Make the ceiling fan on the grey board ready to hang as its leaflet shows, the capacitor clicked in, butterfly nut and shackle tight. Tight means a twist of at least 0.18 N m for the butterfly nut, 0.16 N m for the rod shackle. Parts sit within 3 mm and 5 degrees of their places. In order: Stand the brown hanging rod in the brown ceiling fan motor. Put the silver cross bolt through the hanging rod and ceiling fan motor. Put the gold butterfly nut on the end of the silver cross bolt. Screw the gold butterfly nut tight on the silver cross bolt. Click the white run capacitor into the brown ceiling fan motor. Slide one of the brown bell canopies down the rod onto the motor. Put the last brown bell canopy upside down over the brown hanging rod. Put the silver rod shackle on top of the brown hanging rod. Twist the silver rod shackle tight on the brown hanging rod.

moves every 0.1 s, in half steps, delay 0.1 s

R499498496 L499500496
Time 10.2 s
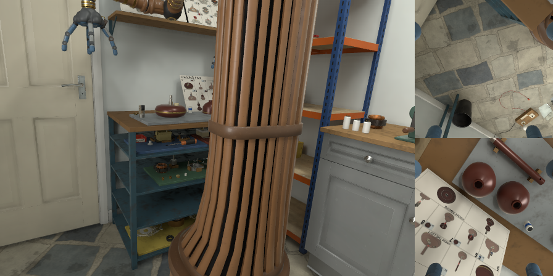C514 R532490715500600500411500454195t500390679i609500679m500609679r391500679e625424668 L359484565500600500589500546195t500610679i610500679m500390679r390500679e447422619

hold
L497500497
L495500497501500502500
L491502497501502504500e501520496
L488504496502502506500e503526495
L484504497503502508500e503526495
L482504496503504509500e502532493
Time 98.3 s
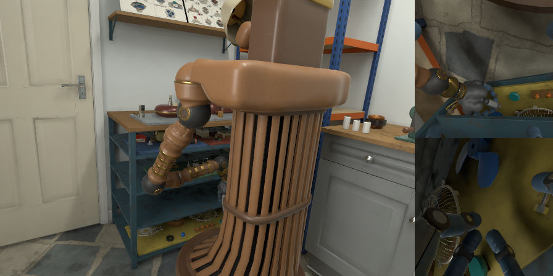C514 R559756675444555562506577436016t500482679i589501680m500518679r483500679e635638575 L551691599538591514447534423195t500610679i610500679m500390679r390500679e443633524

R496498506498500501500i501498499
R494500508
R494500508i500499501
R496500506499500498500i500500501
R497502503
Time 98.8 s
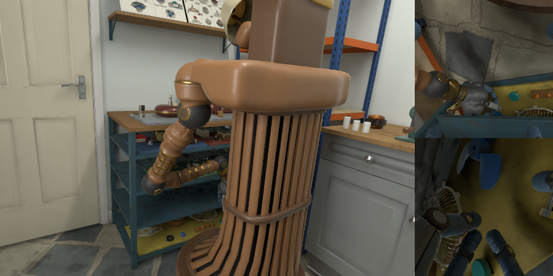C514 R558756677444556561505576435016t500482679i590500678m500518679r483500679e634638577 L551691599538591514447534423195t500610679i610500679m500390679r390500679e443633524

R500502500
R502502499
R503502497
R503500495
R504498494
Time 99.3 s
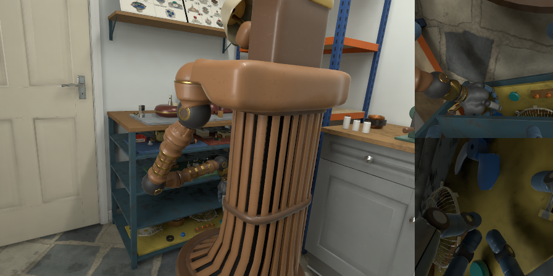C514 R558757677444556561506576435016t500482679i589499679m500518679r483500679e633638578 L551691599538591514447534423195t500610679i610500679m500390679r390500679e443633524

R506498494i501503501
R506498494i502504501
R506498494
R506498494i502505500
R506498494i502505499
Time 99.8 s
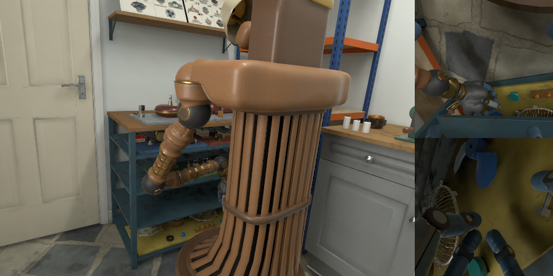C514 R559757676444556561506576435016t500482679i590500680m500518679r483500679e634638576 L551691599538591514447534423195t500610679i610500679m500390679r390500679e443633524

R506496494i502505498
R507496496i501505497
R505496496i501504497
R505496496i501501498
R505496496i500499500
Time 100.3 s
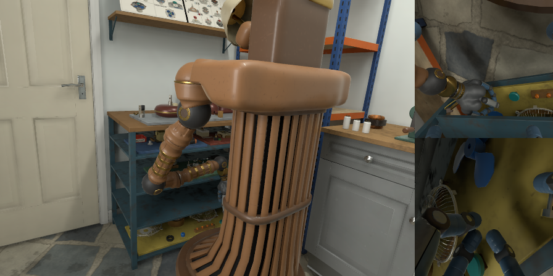C514 R561756675444556561506576436016t500482679i590502677m500518679r483500679e636637575 L551691599538591514447534423195t500610679i610500679m500390679r390500679e443633524

R508496497i499496503
R508496497i494494504
R506496498i499498502
R504496499
Ri502502499
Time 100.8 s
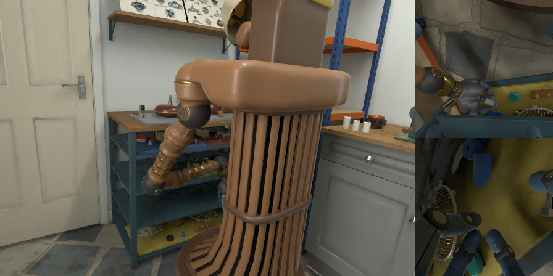C514 R563756674444556561506576435016t500482679i587498680m500518679r483500679e638637574 L551691599538591514447534423195t500610679i610500679m500390679r390500679e443633524

hold
R500498500
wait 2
R498498501
R498500501502502499500
R497500499
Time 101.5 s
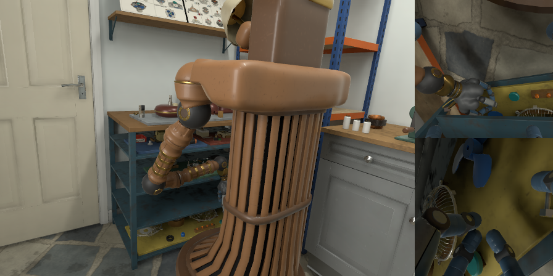C514 R563756674444556561506576435016t500482679i589500679m500518679r483500679e638637575 L551691599538591514447534423195t500610679i610500679m500390679r390500679e443633524

R497498497504502499500
R497498497
R497500499502502499500
R497500499504502499500
hold
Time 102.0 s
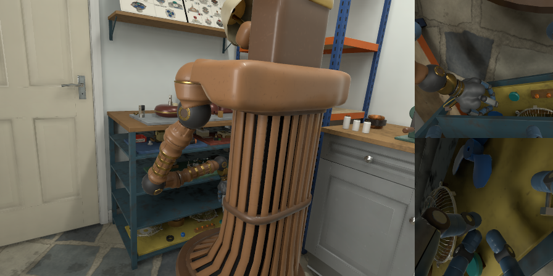C514 R562756674446555563505577437016t500482679i589500679m500518679r483500679e636638571 L551691599538591514447534423195t500610679i610500679m500390679r390500679e443633524

R496498499
R494498502
R492500501500502500500
R492500501
R490500501
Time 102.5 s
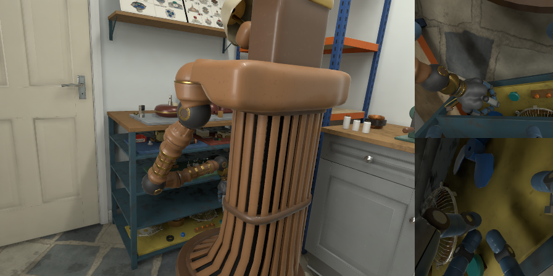C514 R560756674447555564505578438016t500482679i589500679m500518679r483500679e633640570 L551691599538591514447534423195t500610679i610500679m500390679r390500679e443633524

R492500503498502501500
hold
R499498503
R498498501501500502500
R498498501499502503500
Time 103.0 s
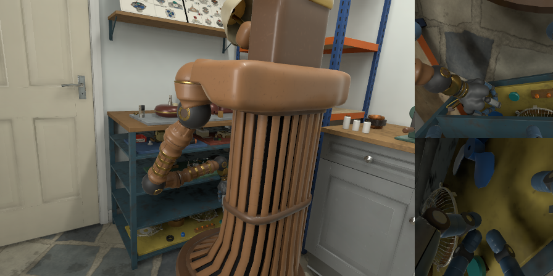C514 R559757675447555564504577437016t500482679i589500679m500518679r483500679e632640570 L551691599538591514447534423195t500610679i610500679m500390679r390500679e443633524

R500498500499502503500
R500500500
Ri501501500
R503500501498502501500i502503500
R504500501i503504500
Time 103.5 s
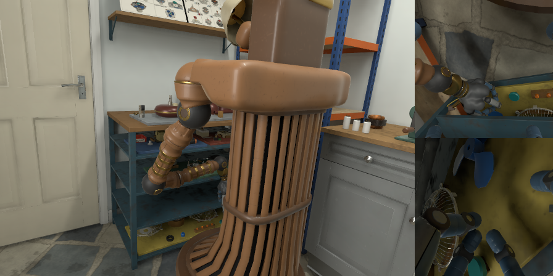C514 R559757675447555565502577436016t500482679i589498679m500518679r483500679e632641570 L551691599538591514447534423195t500610679i610500679m500390679r390500679e443633524

R508500497i504506500
R509498497i506507499
R508498497i508509499
R507500496i509509498
R507500496499500503500i510508498
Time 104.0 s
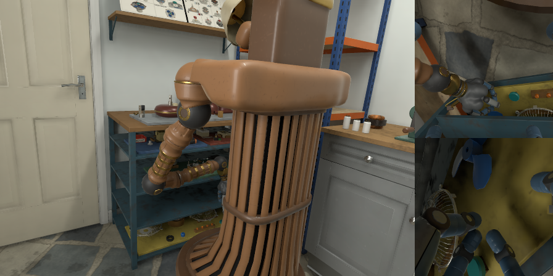C514 R560757675447555565502577436016t500482679i589500679m500518679r483500679e632640570 L551691599538591514447534423195t500610679i610500679m500390679r390500679e443633524

R507500496i510508498
R509500495i509506498
R509500497i507506498
R508500497i504505499
R508500497i500503499
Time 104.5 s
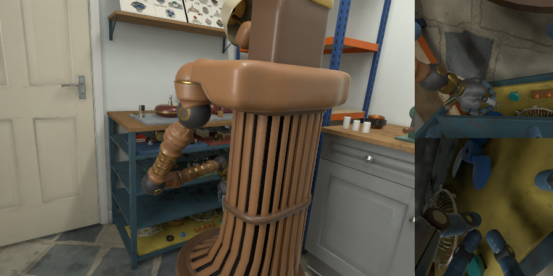C514 R562756674447555565502577436016t500482679i593502678m500518679r483500679e634640569 L551691599538591514447534423195t500610679i610500679m500390679r390500679e443633524

R509500497i497502500
R508500497i494500501
R506498498i493498501
Ri494497502
Ri498498501
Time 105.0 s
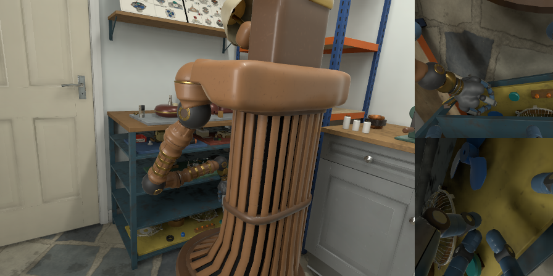C514 R564756674447555564501577436016t500482679i587501679m500518679r483500679e635639570 L551691599538591514447534423195t500610679i610500679m500390679r390500679e443633524

Ri503500500
hold
Ri504501499
hold
hold
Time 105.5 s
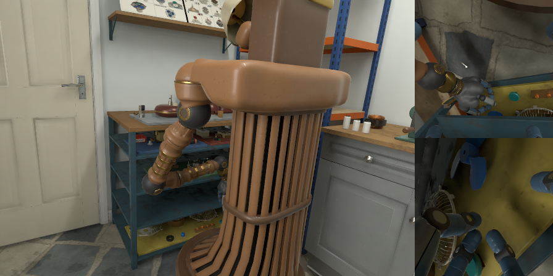C514 R564756674447555564501576436016t500482679i589500679m500518679r483500679e635639570 L551691599538591514447534423195t500610679i610500679m500390679r390500679e443633524

hold
hold
hold
hold
hold
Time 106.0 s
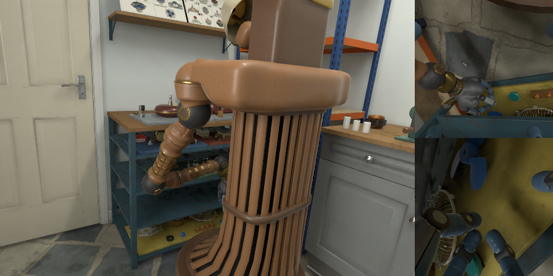C514 R564756674447555564501576436016t500482679i590500679m500518679r483500679e635639570 L551691599538591514447534423195t500610679i610500679m500390679r390500679e443633524

R499498498503498497500 L485494492499504496500
R498496494505496496500 L470490487496508495500
R498494494505496496500 L461488486496512493500
R499496496505498496500 L461488486495512491500
R497496497503496497500 L461486486495512491500
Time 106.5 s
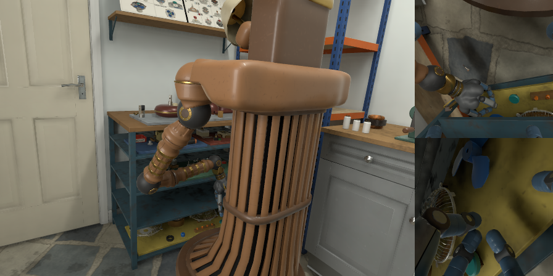C514 R564756673447554565505578438016t500482679i590500679m500518679r483500679e635639568 L544689596543590509443535425195t500610679i610500679m500390679r390500679e437631522

R497496497505496496500 L461486484495512491500
R499498496505496496500 L463488485496512493500
R496496493505496496500 L470492487496510495500
R499496492 L482494491497506497500
R499494490503498497500 L494498496497502499500
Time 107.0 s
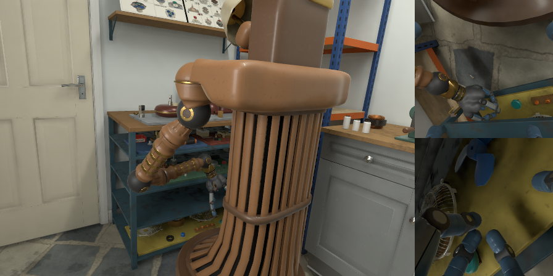C514 R563755672446554565509581442016t500482679i590500679m500518679r483500679e635640567 L535686592549587502438536430195t500610679i610500679m500390679r390500679e428627517

R499490485
R501486478
R503482465498500501500
R503478459496502501500
R501480466492508503500
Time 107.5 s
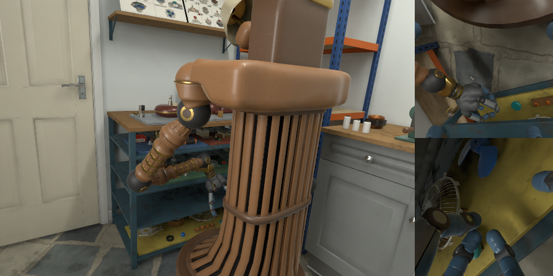C514 R563752665447554565511580442016t500482679i590500679m500518679r483500679e637639560 L535686592549587501438536430195t500610679i610500679m500390679r390500679e428627517

R499484479488514502500
R500486487484518501500
R501486491480520503500
R504486494480522503500
R506488494482524504500e473510456
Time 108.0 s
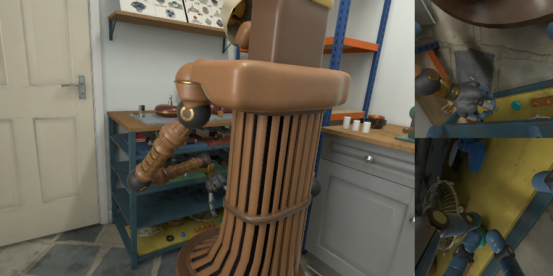C514 R564749660456563564499571430016t500482679i590500679m500518679r483500679e639638549 L535686592549587501438536430195t500610679i610500679m500390679r390500679e428627517

R509496497484526508500
R513504500486528509500
R511508503489530512500
R515508506489532512500
R512508504487530513500
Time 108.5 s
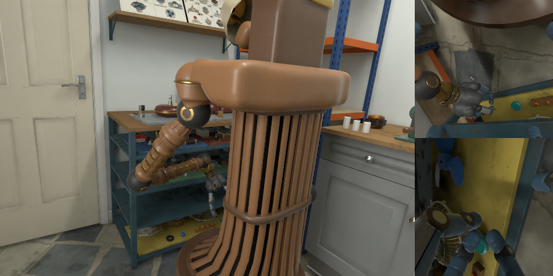C514 R568750660467568565473559424016t500482679i590500679m500518679r483500679e629642538 L535686592549587501438536430195t500610679i610500679m500390679r390500679e428627517

R515508506487530513500
R516508503489530512500
R514508504489530512500
R513508502487530513500
R516508503487530513500
